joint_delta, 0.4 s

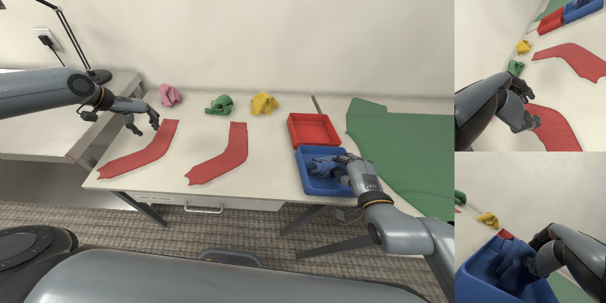R joints -46 39 24 140 -151 18 -158, 431 -323 883, 68 -2 -73, 73 -3 68, 6, tips 19 41 121, 25 64 125, 6 63 126, -13 57 121. L joints 45 112 -49 125 121 -41 -24, 491 331 933, 0 0 -100, -71 70 0, 36, tips 17 -20 124, 26 -73 125, 6 -73 125, -15 -74 121. Torso joints 565. Base. Head 6 52. Camera 125 8 1313, 61 6 -79, 10 -99 0

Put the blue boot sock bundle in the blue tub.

R501556522507531583530494t503527486i498476490m500487494r500499500 L499499499500498502500501t500500500i500500500m500500500r500500500 T501 B500500500 E499500
